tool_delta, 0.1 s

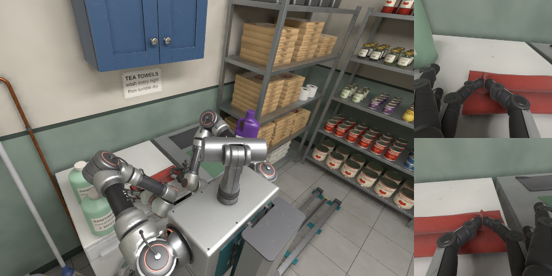R -121 882 927, -63 26 73, 75 0 66, 0, tips 0 -10 146, 23 88 140, 0 6 148, -23 79 145. L -278 882 781, -62 28 73, 76 0 65, 0, tips 0 11 146, 23 -79 145, 0 -6 148, -23 -79 145. Base. Camera 932, 5 56 82, 100 -8 0

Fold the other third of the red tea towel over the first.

R487501493498506500500t500514494i500495503m500478488r500499500 L486502493500507500500t500491497i500500500m500513494r500500500 B500500500
